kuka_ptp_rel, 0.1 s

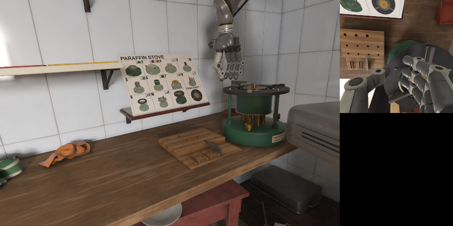R joints -33 20 -23 97 -16 75 57, 583 116 290, 3 -5 -100, 35 -93 5, 26, tips 0 -26 176, 30 23 178, 0 23 178, -30 23 179. Torso joints 804. Base. Camera -228 487 355, 96 -12 -25, -14 -99 -6

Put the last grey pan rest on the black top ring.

PTP_REL {A1 -1.69, A2 -0.84, A3 0.50, A4 1.22, A5 -0.18, A6 -0.45, A7 2.51}
GRIP(26.0)
